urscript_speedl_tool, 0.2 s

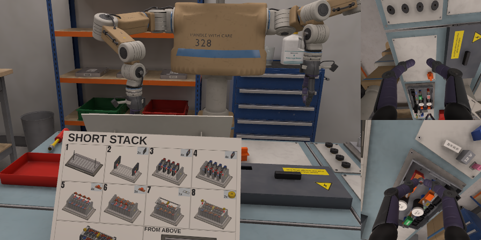R -169 450 1188, 0 100 0, -39 0 92, 8, tips 0 -12 146, 0 12 146. L 459 311 1154, 0 100 0, -13 0 -99, 24, tips 0 20 146, 0 -20 146. Base. Camera 537, 0 32 95, 100 -1 0

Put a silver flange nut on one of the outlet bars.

speedl(in_tool([-0.214, -0.125, 0.002, -0.01, 0.03, -0.23]), a=5) # right
rq_move(255) # right
set_thumb([0.000, 0.000, 0.000]) # right
set_index([0.000, 0.000, 0.000]) # right
speedl(in_tool([0.003, 0.001, 0.001, 0.00, 0.00, 0.00]), a=5) # left
rq_move(206) # left
set_thumb([0.000, 0.000, 0.000]) # left
set_index([0.000, 0.000, 0.000]) # left
set_base([0.000, 0.000, 0.00])
